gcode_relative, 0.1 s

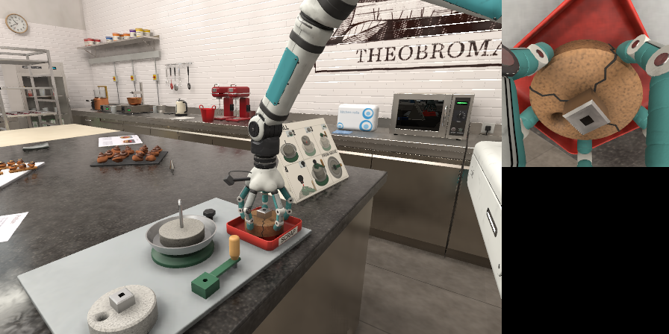R 590 -191 56, 0 0 -100, -15 -99 0, 103, tips 0 -60 147, 56 -19 148, 36 48 147, -36 47 147, -55 -18 147. Camera 229 457 411, 51 -82 -27, -85 -53 -1

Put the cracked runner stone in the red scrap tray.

G91 G1 X-0.1 Y0.0 Z-1.5 A0.0 B0.0 C0.0 S88.1
